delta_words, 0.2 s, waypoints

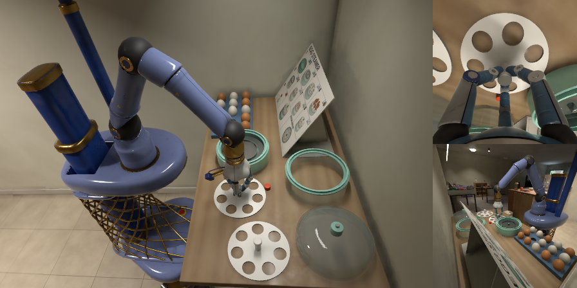R -24 743 578, 0 100 0, 15 0 99, 7, tips 0 -12 146, 10 5 145, -10 6 146. Base. Camera 780, -9 67 74, 99 13 0

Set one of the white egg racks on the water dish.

R left 2 up 1 near 5 close 7t500509495i488494493m512493492
